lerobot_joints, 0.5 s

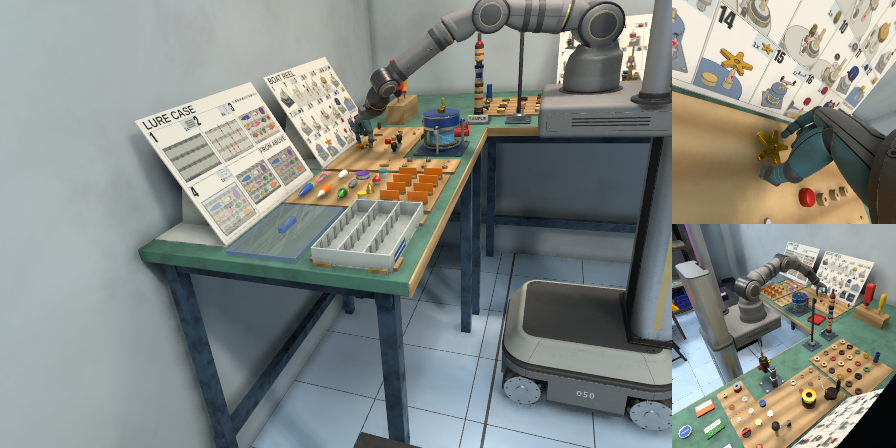R joints -12 72 4 52 -51 41 83, 675 76 827, 0 0 -100, 81 -59 0, 32, tips 13 9 105, 13 70 105, 6 37 62. Torso joints 586. Base. Camera 149 1429 1223, 40 -82 -42, -91 -39 -11
{"j1.pos": -11.7, "j2.pos": 71.9, "j3.pos": 4.3, "j4.pos": 51.5, "j5.pos": -50.6, "j6.pos": 41.4, "j7.pos": 82.9, "grip.pos": 40, "thumb_x.pos": 12.8, "thumb_y.pos": 8.8, "thumb_z.pos": 104.5, "index_x.pos": 13.0, "index_y.pos": 69.9, "index_z.pos": 105.3, "middle_x.pos": 5.6, "middle_y.pos": 36.7, "middle_z.pos": 62.3, "t1.pos": 586.2, "forward.pos": 0.0, "left.pos": 0.0, "turn_left.pos": 0.0}

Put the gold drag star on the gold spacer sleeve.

{"j1.pos": -11.7, "j2.pos": 71.9, "j3.pos": 4.3, "j4.pos": 51.5, "j5.pos": -50.6, "j6.pos": 41.4, "j7.pos": 82.9, "grip.pos": 26, "thumb_x.pos": 12.2, "thumb_y.pos": 17.4, "thumb_z.pos": 104.2, "index_x.pos": 12.5, "index_y.pos": 59.0, "index_z.pos": 105.0, "middle_x.pos": 5.5, "middle_y.pos": 36.7, "middle_z.pos": 62.3, "t1.pos": 586.2, "forward.pos": -0.1, "left.pos": 0.0, "turn_left.pos": 0.0}
